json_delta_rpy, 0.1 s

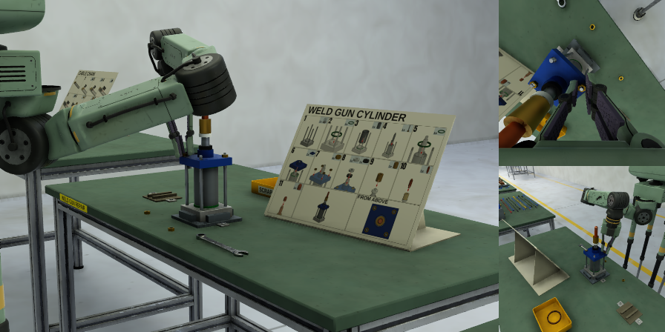R 624 100 172, 11 -10 -99, -70 70 -15, 13. Base. Camera -193 -1353 408, 56 81 -17, 82 -57 0

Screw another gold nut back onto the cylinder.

{"arm": {"position": {"x": -0.3, "y": 0.3, "z": 0.1}, "rotation": {"roll": 0.1, "pitch": 0.0, "yaw": -1.7}, "grip": 0.06}}
